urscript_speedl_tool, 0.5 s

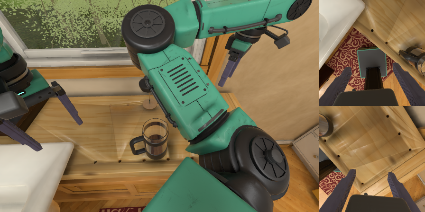R 235 290 400, -4 100 2, 65 1 76, 62. L -230 270 168, 0 100 0, 68 0 74, 80. Camera 598, 0 74 68, 100 0 0

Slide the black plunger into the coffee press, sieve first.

speedl(in_tool([0.212, -0.040, 0.066, 0.09, 0.37, -0.25]), a=5) # right
rq_move(57) # right
speedl(in_tool([0.000, 0.000, 0.000, 0.00, 0.00, 0.00]), a=5) # left
rq_move(0) # left
